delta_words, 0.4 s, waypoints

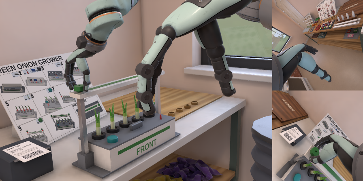R -157 184 800, 0 100 0, -78 0 63, 34, tips 13 16 105, 20 63 106, 5 63 105. L 51 87 317, 0 100 0, 92 0 39, 81, tips 13 10 103, 18 -89 104, 3 -90 105. Base. Camera 421, -1 25 97, 100 5 0

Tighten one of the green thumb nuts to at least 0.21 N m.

R down 1 cw 3 close 10t500506500i500493500m500495500 L right 0 tipaway 0 B500500500
